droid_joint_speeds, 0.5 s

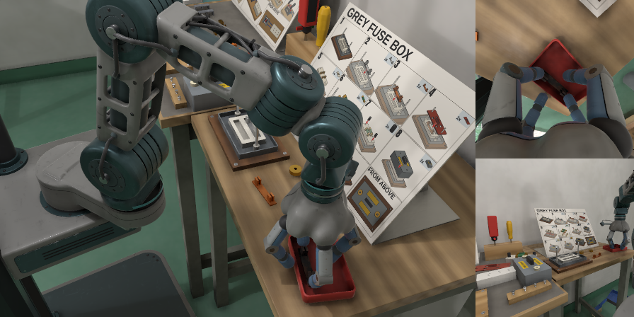R joints 61 -9 7 113 0 61 61, 348 -405 31, 0 0 -100, -38 -93 0, 61, tips 0 -40 157, 33 0 156, 0 40 157, -34 0 156. Torso joints 455. Base. Camera 29 -737 633, 37 66 -65, 87 -49 0

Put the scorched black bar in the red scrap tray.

[0.00, 0.00, 0.00, 0.00, 0.00, 0.00, 0.00, 0.56, 0.000, -0.013, 0.001, 0.019, 0.000, 0.003, 0.000, 0.012, 0.001, -0.018, 0.000, 0.002, 0.000, 0.000, 0.000, 0.000]
